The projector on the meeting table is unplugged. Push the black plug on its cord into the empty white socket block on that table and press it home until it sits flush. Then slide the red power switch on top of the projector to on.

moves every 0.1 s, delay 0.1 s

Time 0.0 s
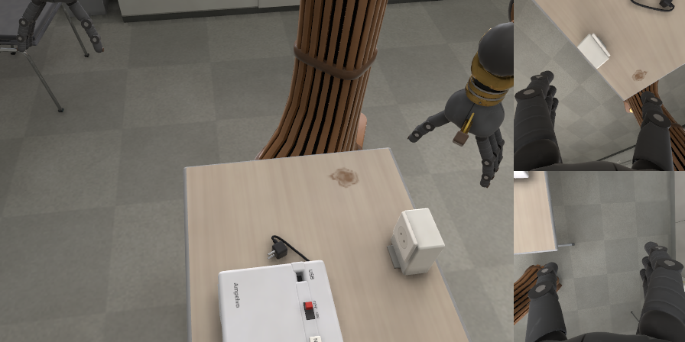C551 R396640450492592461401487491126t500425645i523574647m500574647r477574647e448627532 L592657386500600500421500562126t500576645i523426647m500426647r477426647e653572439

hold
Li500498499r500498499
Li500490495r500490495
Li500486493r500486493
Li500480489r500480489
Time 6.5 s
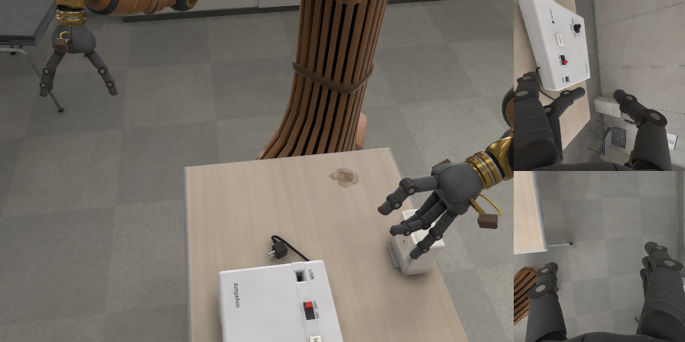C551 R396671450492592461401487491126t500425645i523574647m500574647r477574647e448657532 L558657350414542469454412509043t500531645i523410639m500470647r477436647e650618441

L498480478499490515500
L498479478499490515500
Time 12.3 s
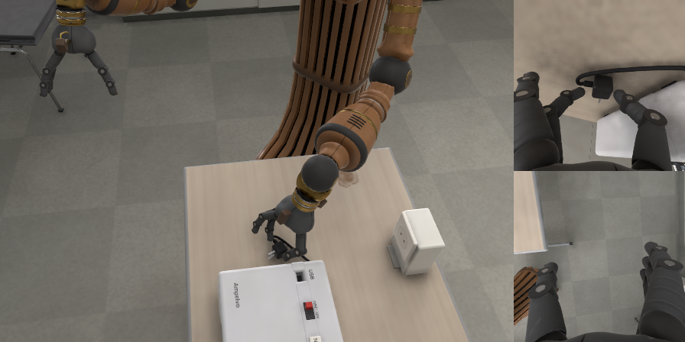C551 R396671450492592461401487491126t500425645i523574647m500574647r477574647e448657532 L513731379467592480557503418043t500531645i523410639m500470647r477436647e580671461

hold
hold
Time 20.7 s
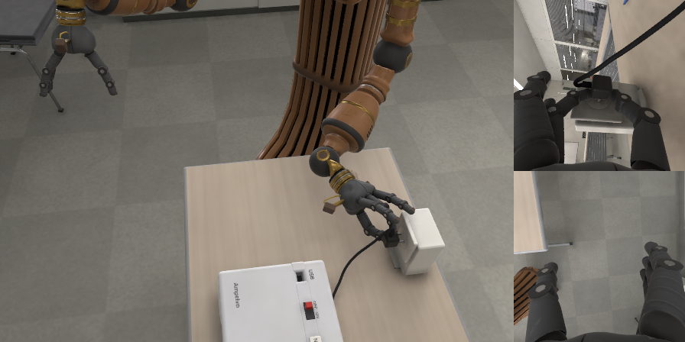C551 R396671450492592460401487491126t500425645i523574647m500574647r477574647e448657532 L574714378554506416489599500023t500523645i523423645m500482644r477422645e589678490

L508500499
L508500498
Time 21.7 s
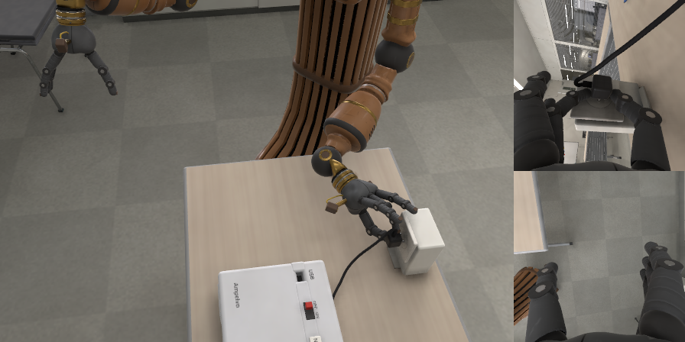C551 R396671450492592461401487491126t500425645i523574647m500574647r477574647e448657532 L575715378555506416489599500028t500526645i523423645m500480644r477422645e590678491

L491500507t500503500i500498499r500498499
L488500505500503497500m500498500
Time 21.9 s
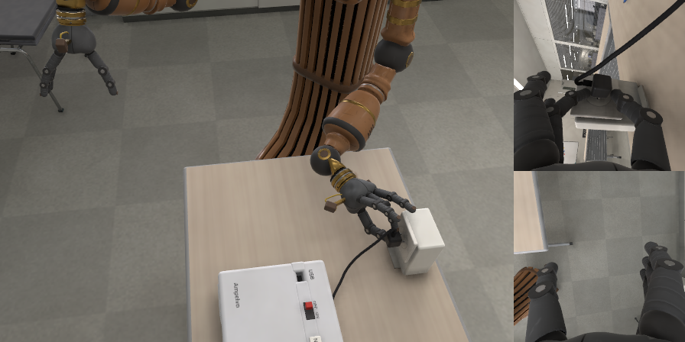C551 R396671450492592461401487491126t500425645i523574647m500574647r477574647e448657532 L573715380555506416489599500031t500527645i523422645m500478644r477422645e589678492

L486500501499506494500i500489495m500498501r500489494
L486501500499507493500i500487493m500497502r500486492
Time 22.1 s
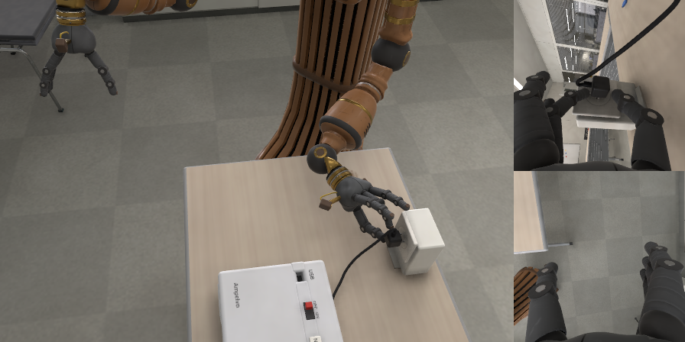C551 R396671450492592460401487491126t500425645i523574647m500574647r477574647e448657532 L571715380552504415492600500033t500528645i523421644m500478644r477421644e588678492

L487501499500507493500i500483490m500497502r500486492
L493500500i500487491m500497501r500488492
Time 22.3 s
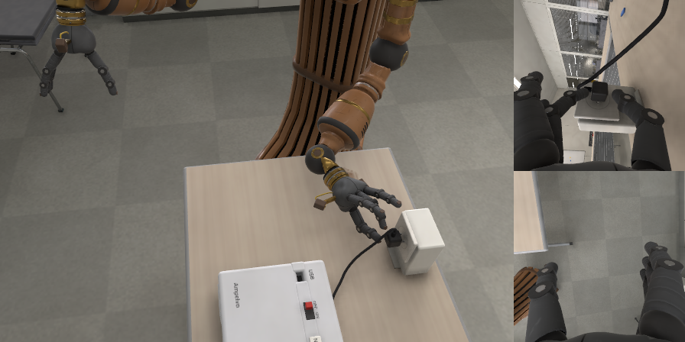C551 R396671450492592461401487491126t500425645i523574647m500574647r477574647e448657532 L568715380548501412498600500035t500529645i523412640m500476645r477411639e587678493

Li500489492r500490493
Li500493494r500492494
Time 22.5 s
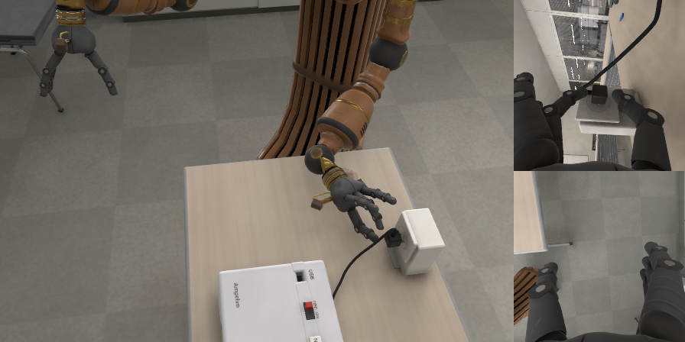C551 R396671450492592461401487491126t500425645i523574647m500574647r477574647e448657532 L566715380546500411500600500037t500529645i523402633m500474646r477403634e587678493

L500500500r500495496
Lt500494499i500497498m500503500r500498498
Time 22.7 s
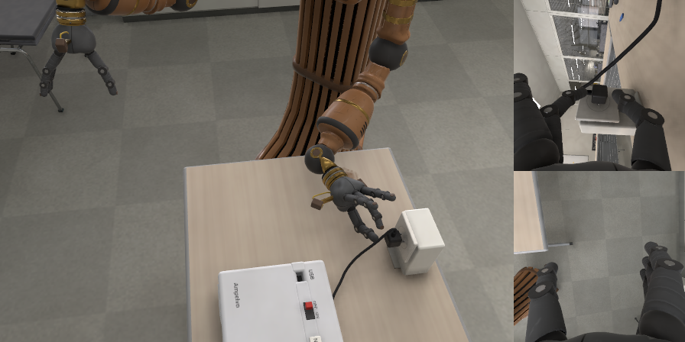C551 R396671450492592460401487491126t500425645i523574647m500574647r477574647e448657532 L566715380546500411500600500037t500529645i523399631m500474646r477399631e587678493

Lm500504500r500499499
Lt500494500
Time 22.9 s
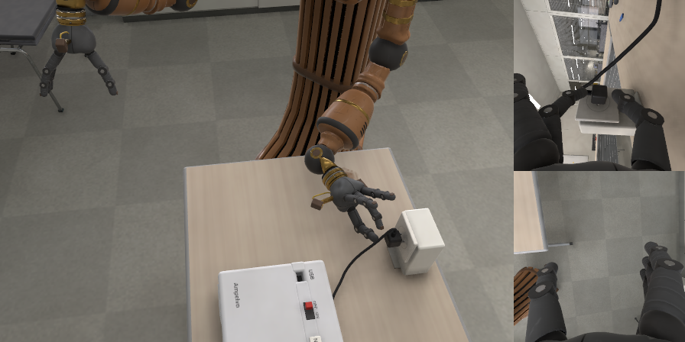C551 R396671450492592461401487491126t500425645i523574647m500574647r477574647e448657532 L566715380546500411500600500032t500526645i523397629m500475646r477399631e587678493

Lt500495500m500504501
Lt500495500m500504500
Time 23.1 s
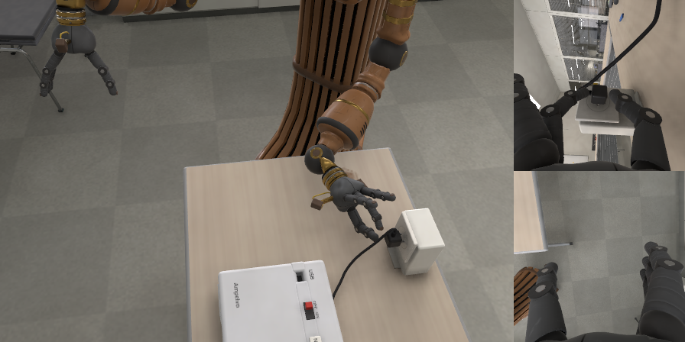C551 R396671450492592461401487491126t500425645i523574647m500574647r477574647e448657532 L566715380546500411500600500028t500523645i523397629m500477646r477399631e587678493

Lt500495500m500504500
Lt500495500m500505500
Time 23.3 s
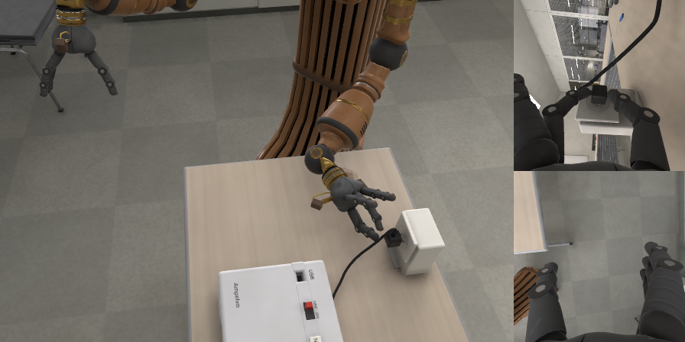C551 R396671450492592461401487491126t500425645i523574647m500574647r477574647e448657532 L566715380546500411500600500023t500520645i523397629m500480646r477399631e587678493

Lt500495500m500505500
Lt500495500
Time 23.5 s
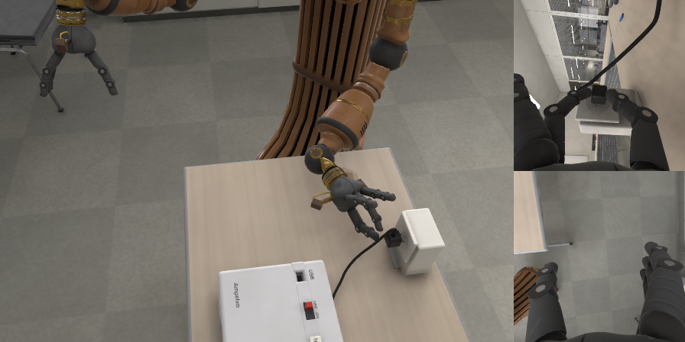C551 R396671450492592461401487491126t500425645i523574647m500574647r477574647e448657532 L566715380546500411500600500017t500518645i523397629m500482647r477399631e587678493

Lt500495500m500505500
Lt500495500m500505500
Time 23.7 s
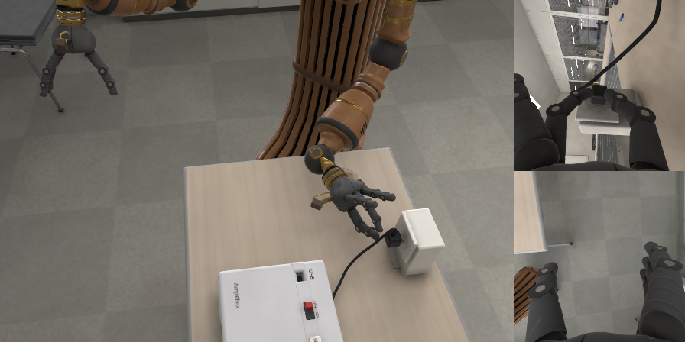C551 R396671450492592461401487491126t500425645i523574647m500574647r477574647e448657532 L566715380546500411500600500014t500516645i523397629m500484646r477399631e587678493

Lt500495500m500505500
Lt500495500m500505500
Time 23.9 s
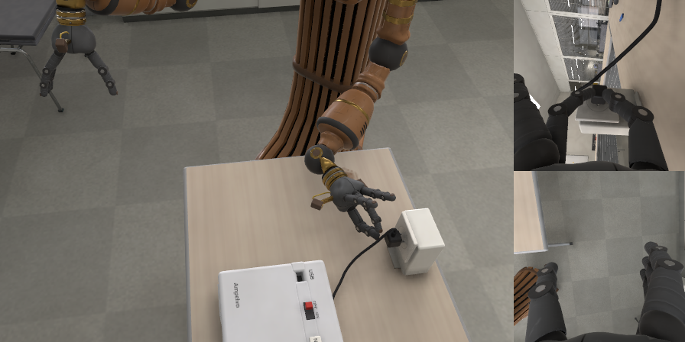C551 R396671450492592461401487491126t500425645i523574647m500574647r477574647e448657532 L566715380546500411500600500007t500512645i523397629m500488647r477399631e587678493

Lt500495500m500505500
Lt500495500m500505500
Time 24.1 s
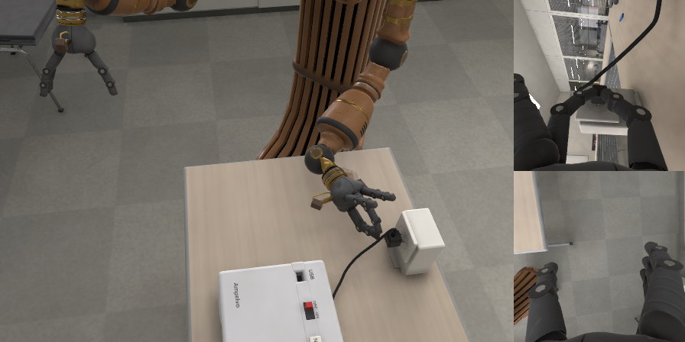C551 R396671450492592461401487491126t500425645i523574647m500574647r477574647e448657532 L566715380546500411500600500002t500510645i523397629m500490647r477399631e587678493

Lt500496500m500505500
Lt500498499m500503499
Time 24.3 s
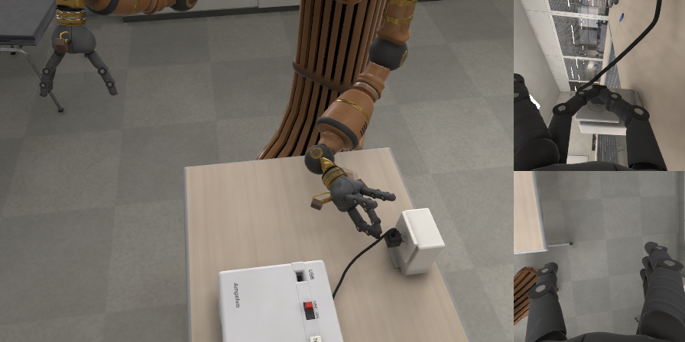C551 R396671450492592461401487491126t500425645i523574647m500574647r477574647e448657532 L566715380546500411500600500000t500508645i523397629m500492647r477399631e587678493

Lt500494497i500503503m500510496r500500499
Lt500493497i500506505r500505504
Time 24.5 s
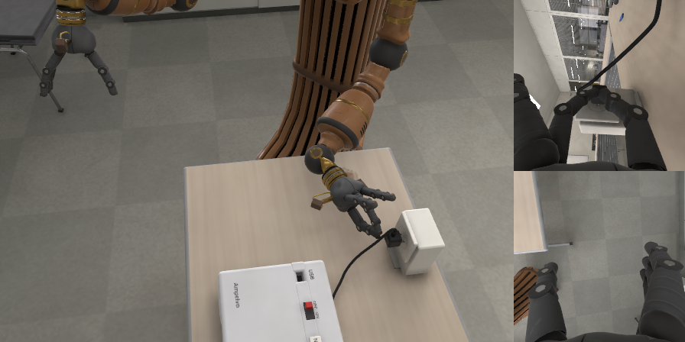C551 R396671450492592461401487491126t500425645i523574647m500574647r477574647e448657532 L566715380546500411500600500000t500507645i523397629m500493647r477400631e587678493

Lt500496499i500506505m500506498r500505504
Li500506505m500505498
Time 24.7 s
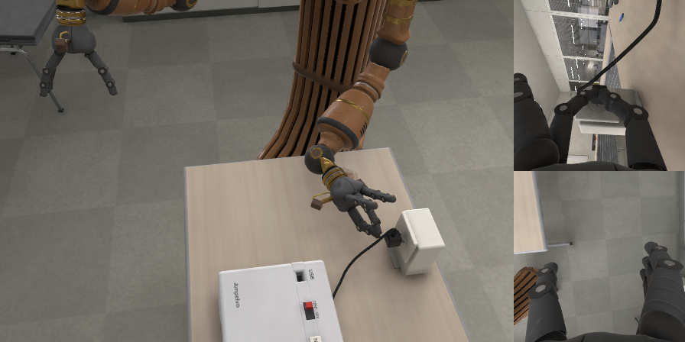C551 R396671450492592461401487491126t500425645i523574647m500574647r477574647e448657532 L566715380546500411500600500000t500507645i523402633m500493647r477405636e587678493

L500500499i500505504
L502500495m500505498
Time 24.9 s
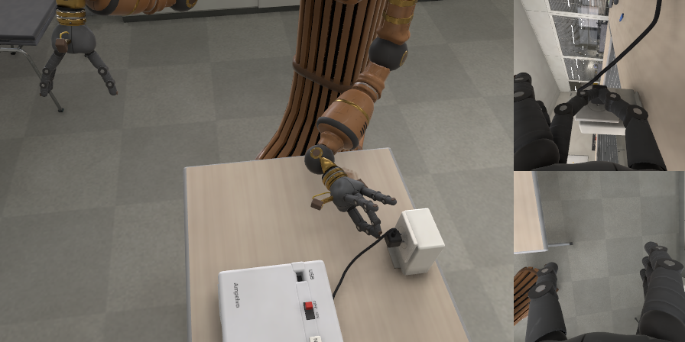C551 R396671450492592461401487491126t500425645i523574647m500574647r477574647e448657532 L566715380546500411500600500000t500507645i523404635m500493647r477407637e587678493

L504500490t500497498i500502501
L505500489
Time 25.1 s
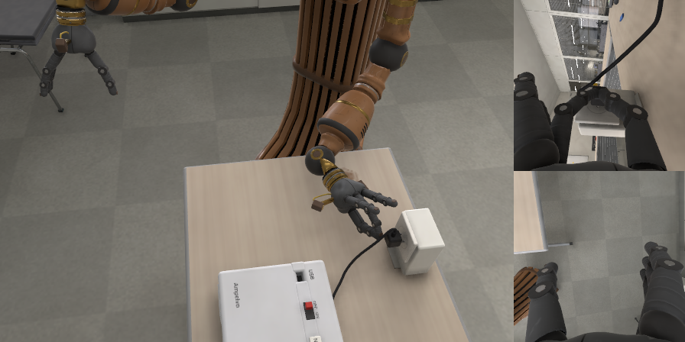C551 R396671450492592460401487491126t500425645i523574647m500574647r477574647e448657532 L567715378546500411500600500000t500507645i523406636m500493647r477407637e587678492

L505499491i500501500
L506499496i500502502
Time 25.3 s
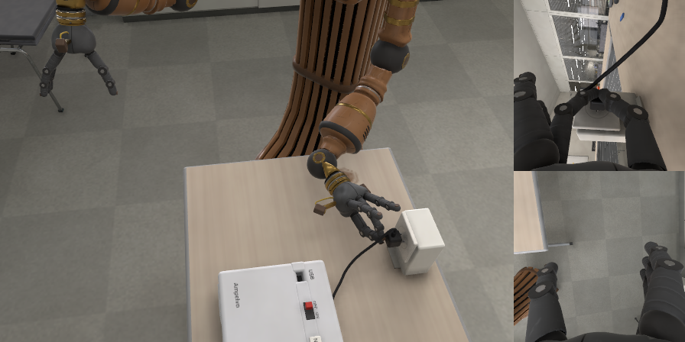C551 R396671450492592461401487491126t500425645i523574647m500574647r477574647e448657532 L568715376546500411500600500000t500507645i523407637m500493647r477407637e587678490

L508500500t500495498i500502501m500508497r500496497
L509500502t500490496i500503502m500515493r500497498
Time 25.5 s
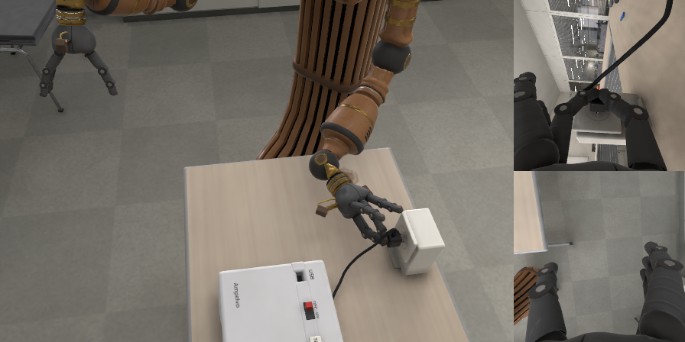C551 R396671450492592461401487491126t500425645i523574647m500574647r477574647e448657532 L569715375546500411500600500000t500507645i523407637m500493647r477407638e588678489

L513500502t500487494i500501500m500519490r500500499
L516500503i500499499m500519490r500503502
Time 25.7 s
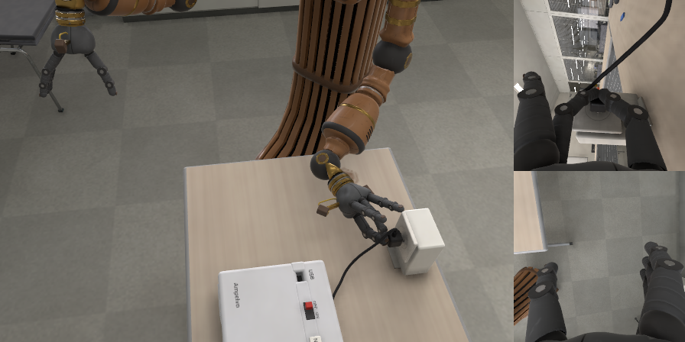C551 R395671450492592461401488491126t500425645i523574647m500574647r477574647e448657532 L569715375545500411499600500000t500507645i523412640m500494647r477405636e589678490

L518500504t500487494i500497498r500504503
L520500504i500498498r500507504
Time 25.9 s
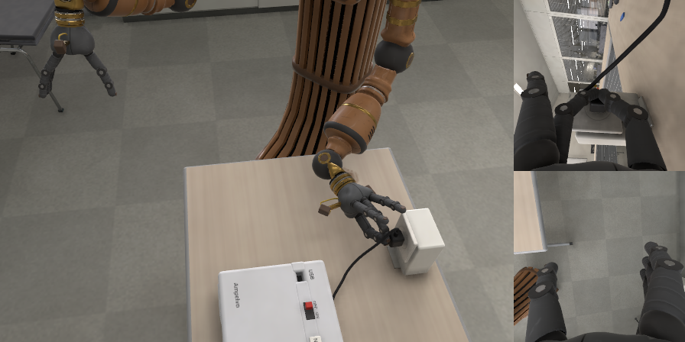C551 R395671450492592461401488490126t500425645i523574647m500574647r477574647e448657532 L571715375544500410499600500000t500506644i523413641m500494646r477408638e591678491

R503497501 L522500504r500506504
L522500503r500503502
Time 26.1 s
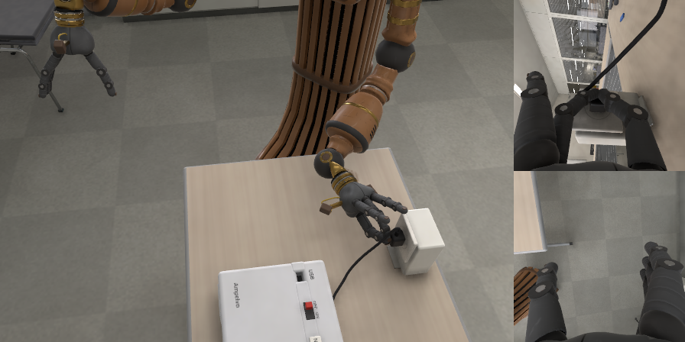C551 R395672450493592461401488491126t500425645i523574647m500574647r477574647e448657532 L571715376543501410498600500000t500506644i523414642m500494646r477413641e592678491

L521500502i500497498r500504502
L514500501r500503501
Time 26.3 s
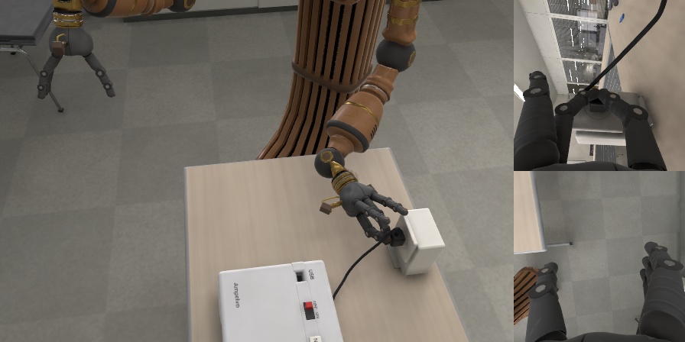C551 R395672450493592461401488490126t500425645i523574647m500574647r477574647e448657532 L571715376543501410498600500000t500506644i523415643m500494646r477413641e592678491

L505500500r500502501
L496500499r500503501
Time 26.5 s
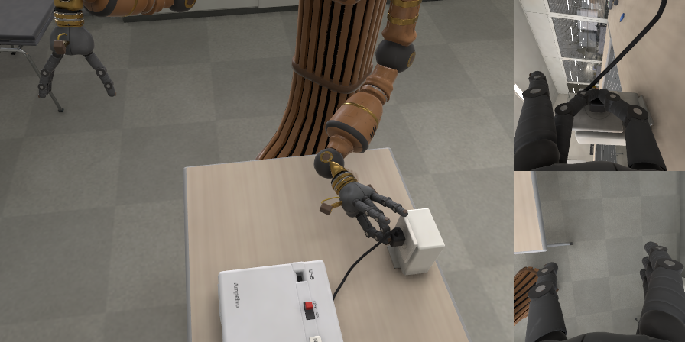C551 R395671450492592461401488491126t500425645i523574647m500574647r477574647e448657532 L571715376544501410498600500000t500506644i523415642m500494646r477416643e592678491

L489500499r500504502
L488500499
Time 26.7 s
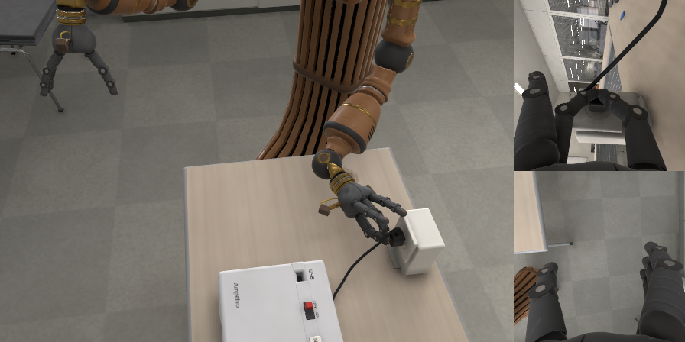C551 R396670450492591460401487491126t500425645i523574647m500574647r477574647e448657532 L569715375545500411499600500000t500506644i523414642m500494646r477418643e588678490

R499501500 Lr500504502
R500500500
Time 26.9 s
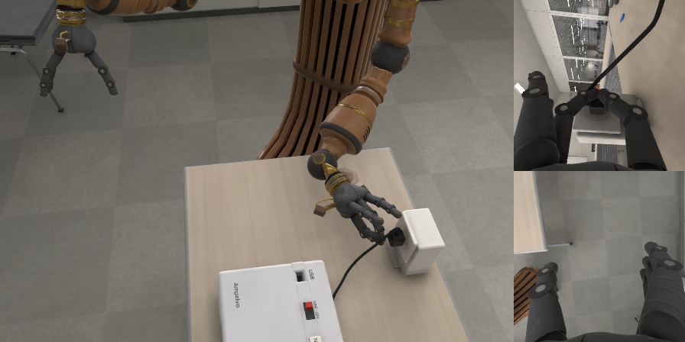C551 R396671450492592460401487491126t500425645i523574647m500574647r477574647e448657532 L567715375546500411500600500000t500506644i523414642m500494646r477419644e587678489

hold
hold
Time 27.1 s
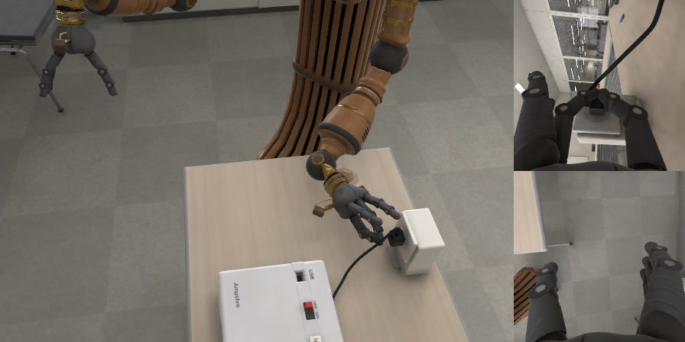C551 R396671450492592461401487491126t500425645i523574647m500574647r477574647e448657532 L567715375546500411500600500000t500506644i523414642m500494646r477421645e586678489

Lr500501500
hold
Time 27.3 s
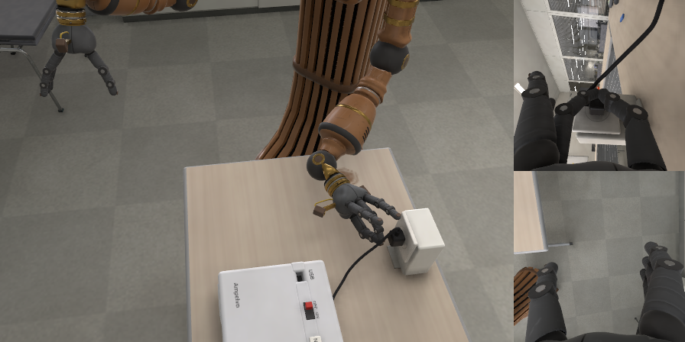C551 R396671450492592461401487491126t500425645i523574647m500574647r477574647e448657532 L567715375546500411500600500000t500506644i523414642m500494646r477422645e586678489

hold
L501499501
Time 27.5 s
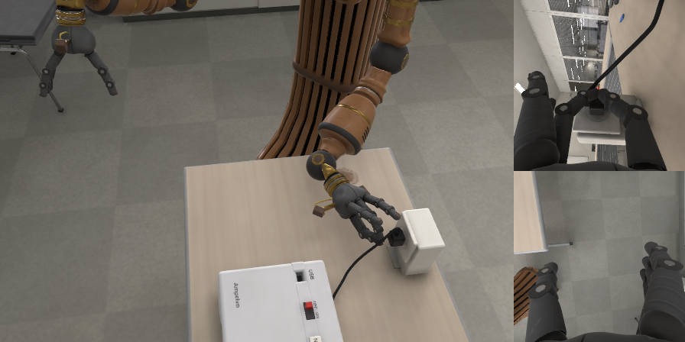C551 R396671450492592461401487491126t500425645i523574647m500574647r477574647e448657532 L567715375546500411500600500000t500506644i523414642m500494646r477423645e586678489

hold
hold
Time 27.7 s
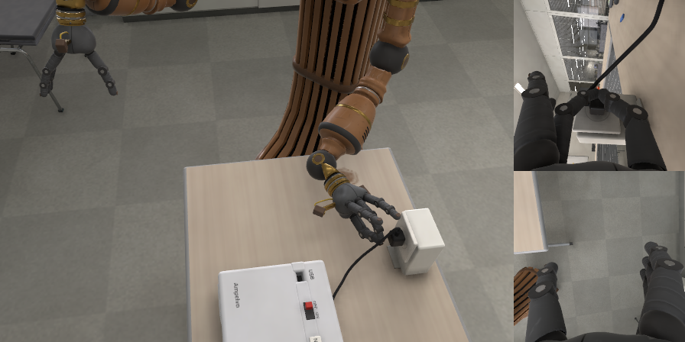C551 R396671450492592460401487491126t500425645i523574647m500574647r477574647e448657532 L567715375546500411500600500000t500506644i523414642m500494646r477422645e587678489

hold
L492493508
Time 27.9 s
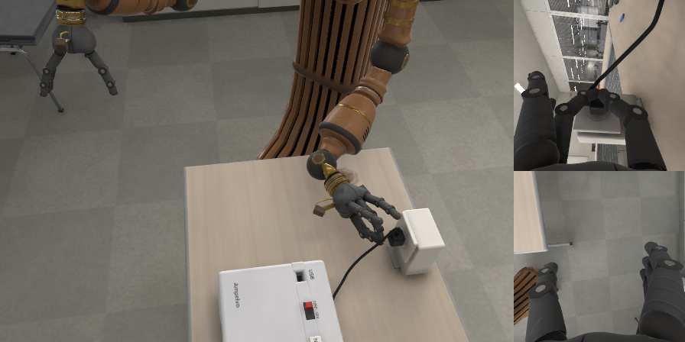C551 R396671450492592460401487491126t500425645i523574647m500574647r477574647e448657532 L567715375546500411500600500000t500506644i523414642m500494646r477422645e587678489

L483486515500500501500
L480481510501498506500
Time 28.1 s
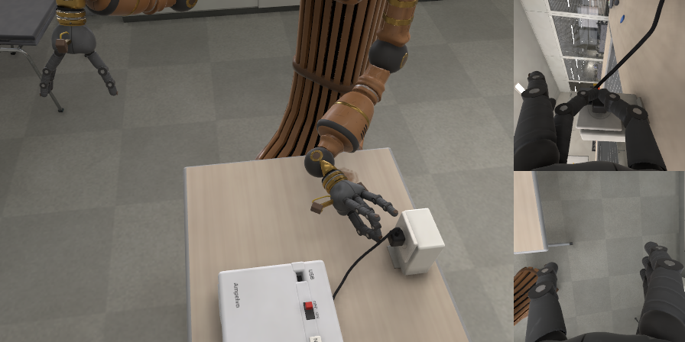C551 R396671450492592461401487491126t500425645i523574647m500574647r477574647e448657532 L564712379546501411499600500000t500506644i523414642m500494646r477422645e585678493

L481479501503496511500
L483480492504495514500
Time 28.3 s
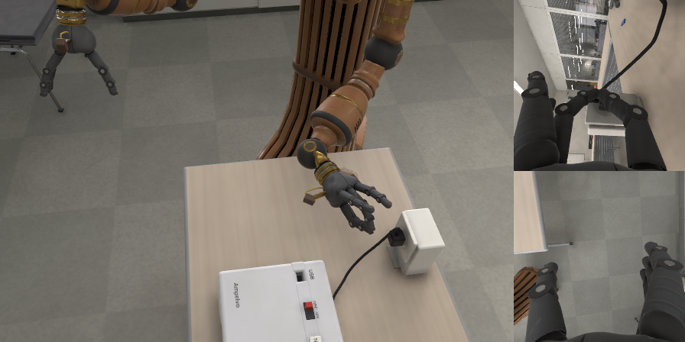C551 R396671450492592460401487491126t500425645i523574647m500574647r477574647e448657532 L560709379548504412493600501000t500506644i523414642m500494646r477422645e584678494

L485482487503494515500t500491495i500499499m500515492r500503501
L487482485503494516500t500498499i500501500m500505498r500506502
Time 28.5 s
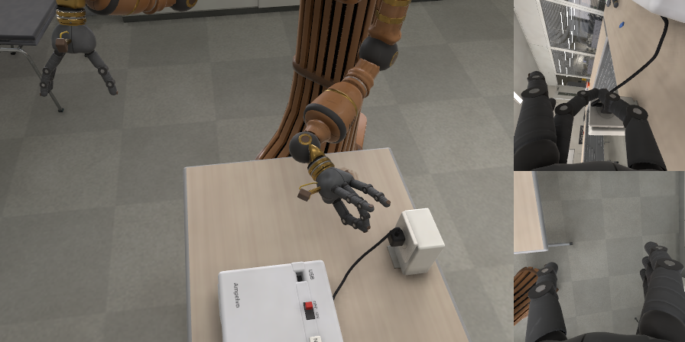C551 R396671450492592461401487491126t500425645i523574647m500574647r477574647e448657532 L556704376551514415479598504000t500506644i523414642m500494646r477423645e578678491

L487482485504495517500t500499499i500496497m500503498r500498499
L487482486504494517500i500491494r500491496
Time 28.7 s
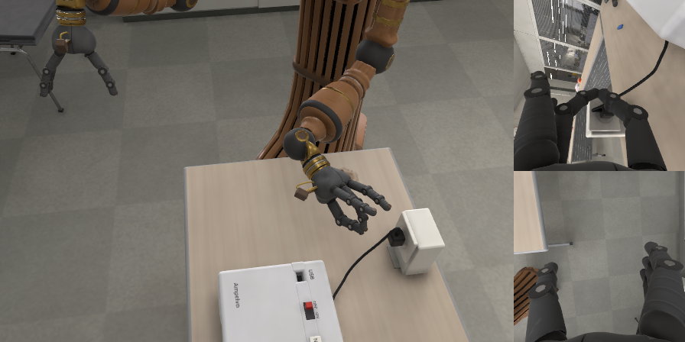C551 R396671450492592461401487491126t500425645i523574647m500574647r477574647e448657532 L553700373552524418466594506000t500507645i523418644m500493647r477426646e576677488

L487482486504494516500i500488492r500487494
L487482485505495516500i500489493r500489495
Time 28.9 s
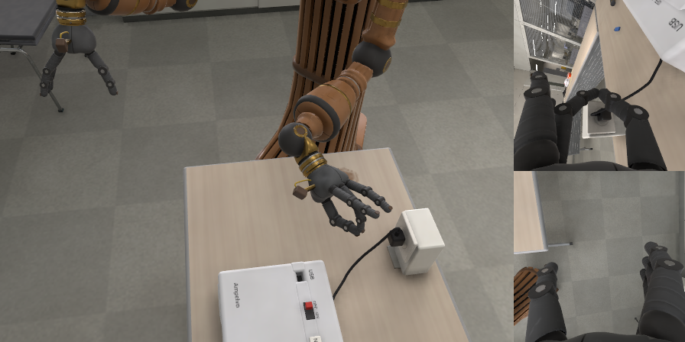C551 R396671450492592460401487491126t500425645i523574647m500574647r477574647e448657532 L551697371552531420457590506000t500507644i523415642m500493646r477420644e574677485

L487484485505495516500i500492494r500493496
L487490486504494516500t500498499r500496497
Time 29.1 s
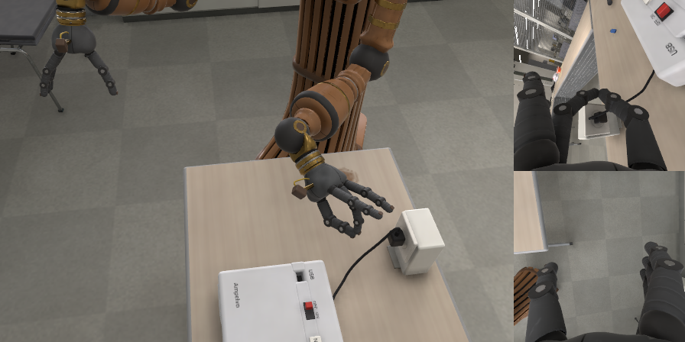C551 R396671450492592460401487491126t500425645i523574647m500574647r477574647e448657532 L547693367551542425443582508000t500507644i523408638m500493646r477412640e570675478

L487497486504494516500r500498498
L488502485504494517500i500501501r500498499
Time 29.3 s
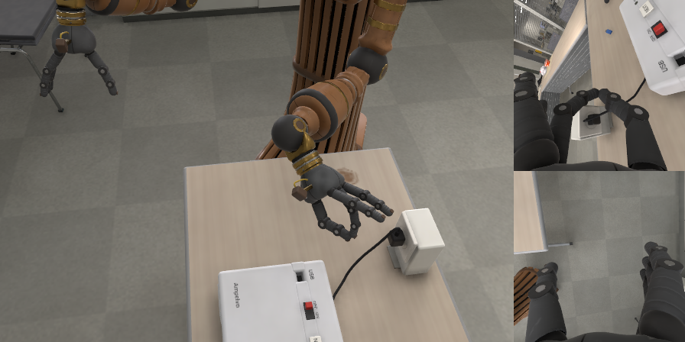C551 R396671450492592460401487491126t500425645i523574647m500574647r477574647e448657532 L545693364549548428436576508000t500507644i523406636m500493646r477411639e569674475

L488503485504494517500i500503502
L488503486504494516500i500503502m500503499
